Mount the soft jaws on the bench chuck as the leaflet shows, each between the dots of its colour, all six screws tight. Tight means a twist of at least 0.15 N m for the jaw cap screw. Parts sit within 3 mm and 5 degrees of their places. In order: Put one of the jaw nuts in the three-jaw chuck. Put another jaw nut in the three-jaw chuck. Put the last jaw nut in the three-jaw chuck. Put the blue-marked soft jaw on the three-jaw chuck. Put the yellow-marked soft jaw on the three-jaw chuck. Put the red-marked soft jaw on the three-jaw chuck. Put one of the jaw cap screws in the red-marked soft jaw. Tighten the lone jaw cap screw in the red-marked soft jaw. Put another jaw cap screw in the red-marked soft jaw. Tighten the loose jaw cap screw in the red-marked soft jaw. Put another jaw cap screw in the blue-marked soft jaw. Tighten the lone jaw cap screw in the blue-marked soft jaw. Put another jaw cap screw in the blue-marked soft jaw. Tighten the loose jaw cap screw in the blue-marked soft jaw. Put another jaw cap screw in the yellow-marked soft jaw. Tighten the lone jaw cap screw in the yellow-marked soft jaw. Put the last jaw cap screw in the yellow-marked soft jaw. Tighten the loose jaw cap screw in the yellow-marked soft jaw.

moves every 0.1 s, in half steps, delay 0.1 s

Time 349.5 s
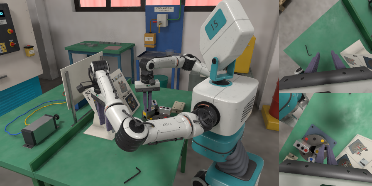C525 R507643495500600500401500488011e568587538 L460628435500600500437500578050e492594375

R492500502500604500500e503486492
R493500503500608500500
R494500506502610501500
R494500506502610501500e503484495
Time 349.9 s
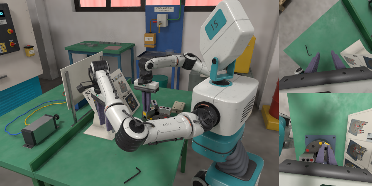C525 R506643495500600500424500565011e568584536 L460628435500600500437500578050e492594375

R496500507500608500500e505482496
R497500508500608500500e507484497
R499500509500608500500e507486500
R500500507500602500515e507486500
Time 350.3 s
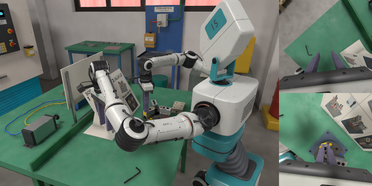C525 R505643497500600500486500599010e569582536 L460628435500600500437500578050e492594375

R500500504500564500511
hold
hold
R501500498500492500500
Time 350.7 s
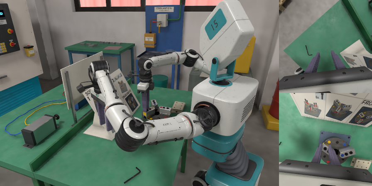C525 R505643498500600500534500594026e570580536 L460628435500600500437500578050e492594375

R502500497500452500500
R500500496500408500500
R500500493500388500500e494512498
R501500491500384500500
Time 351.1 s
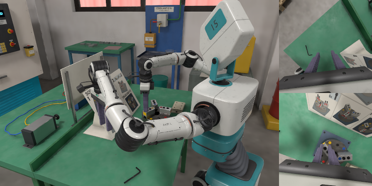C525 R505643497500600500500500600022e569582536 L460628435500600500437500578050e492594375

R503500492502384501500
R504500493500384500500e498510503
R508500495500384500500e498508506
R507500497500386500500e500510507
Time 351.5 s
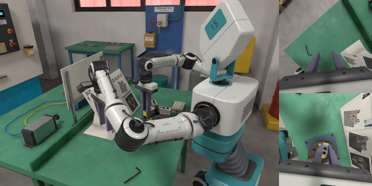C525 R506643495500600500423500564022e568584536 L460628435500600500437500578050e492594375

R506500499500398500500
R506500499500418500478
R504500500500452500500
hold
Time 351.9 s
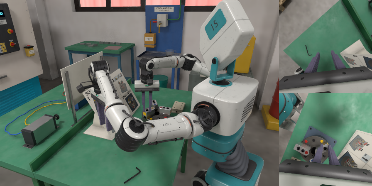C525 R507643495500600500400500493022e568587538 L460628435500600500437500578050e492594375

hold
hold
R500500500500500500500
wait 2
R496500500500546500500
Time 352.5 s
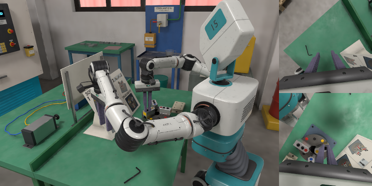C525 R507643495500600500401500486011e568587538 L460628435500600500437500578050e492594375

R493500500500592500500e501486491
R492500502500608500500
R493500503500608500500
R494500506500608500500e502486494
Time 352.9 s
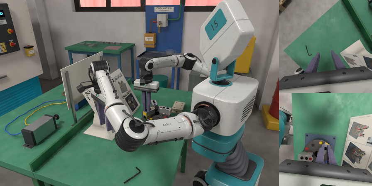C525 R506643495500600500413500549011e568585537 L460628435500600500437500578050e492594375

R494500506500608500500e504482493
R496500507500608500500e503484495
R497500508500608500500e504486498
R497500508500610500500e506486499
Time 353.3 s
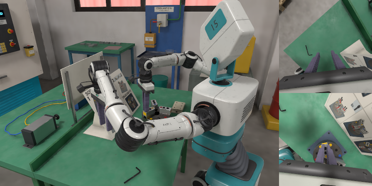C525 R505643496500600500476500597011e569582536 L460628435500600500437500578050e492594375

R500500507500602500514e506486499
R500500504500564500511
hold
hold
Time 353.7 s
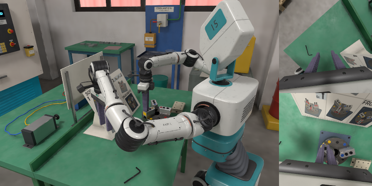C525 R505643498500600499534500594011e570580536 L460628435500600500437500578050e492594375

hold
hold
R501500498501492498500
R500500496500452500500
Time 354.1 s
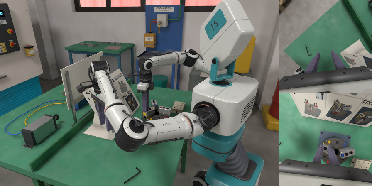C525 R505643498500600500534500594022e570580536 L460628435500600500437500578050e492594375

R500500493500408500500
R502500494500388500500e494512501
R503502492500384500500
R503500492500384500500
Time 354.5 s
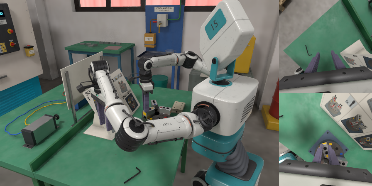C525 R505643496500600500467500594022e569582536 L460628435500600500437500578050e492594375

R503500495500384500500e498512503
R507500497500384500500
R507500497499386502500
R507500497499398502500e500506507
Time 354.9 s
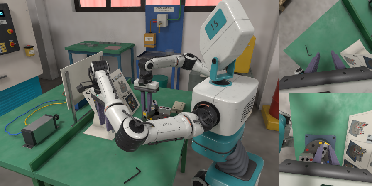C525 R506643495500600500406500535022e568585537 L460628435500600500437500578050e492594375

R506500499502418501478
R503500499502452501500
hold
hold
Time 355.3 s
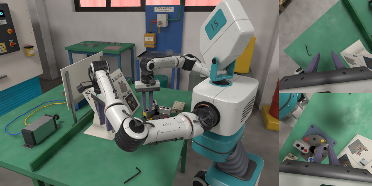C525 R507643495500600500401500486022e568587538 L460628435500600500437500578050e492594375

hold
hold
R500500500500508500500
R497500501500546500500
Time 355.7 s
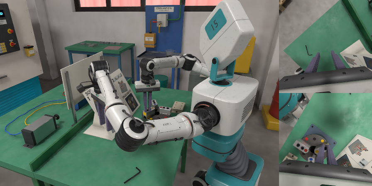C525 R507643495500600500401500487011e568587538 L460628435500600500437500578050e492594375

R493500500500586500500
R492500502500604500500e501486491
R493500503500608500500
R494500506500610500500
